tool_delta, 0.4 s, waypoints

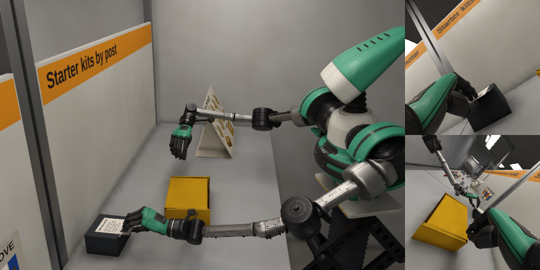R -79 655 1358, -11 92 -36, -17 -38 -91, 0, tips 15 44 123, 22 51 125, 4 49 124, -12 51 121, -28 53 109. L -234 729 987, -83 54 13, 53 84 -8, 6, tips 15 -35 124, 21 -56 126, 4 -56 126, -13 -57 122, -27 -60 109. Base. Camera 809, 0 38 92, 100 0 0

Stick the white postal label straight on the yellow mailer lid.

R501499500501500501500t502516493i498489495m501496497r500500500l500500500 L500500500500500500494t500498500i500505499m500504500r500507500l500507500 B500500500
